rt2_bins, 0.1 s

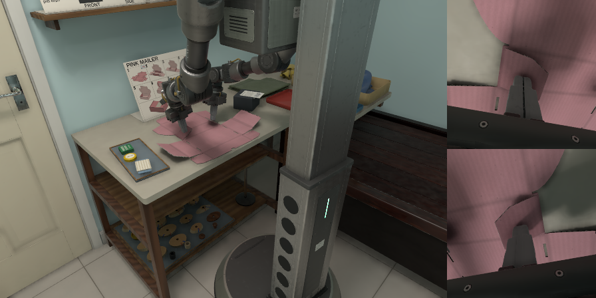R 546 -69 42, -1 18 -98, 6 -98 -18, 0. L 535 100 37, 1 -17 -98, 6 -98 18, 0. Base. Camera -575 685 676, 69 -50 -52, -60 -80 -3

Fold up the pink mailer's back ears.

0 128 128 124 130 129 128 255 128 128 123 128 128 128 243 128 128 128
